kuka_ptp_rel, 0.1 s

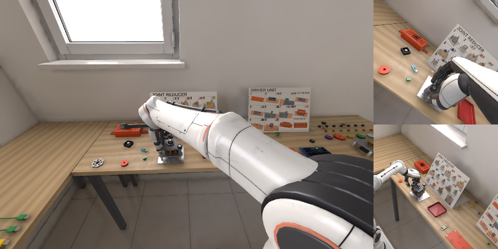R joints -33 -3 108 -38 51 28, 552 260 114, 0 -1 -100, 100 7 0, 37, tips 21 39 176, 33 95 178, 9 100 178, -14 57 94, -30 56 83. Torso joints 280. Base. Camera 29 153 586, 83 -4 -56, -5 -100 0

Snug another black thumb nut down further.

PTP_REL {A1 1.89, A2 -0.35, A3 0.42, A4 7.26, A5 -2.41, A6 -10.50}
GRIP(38.5)
SET_middle({middle_x 0.0, middle_y -0.4, middle_z 1.2})
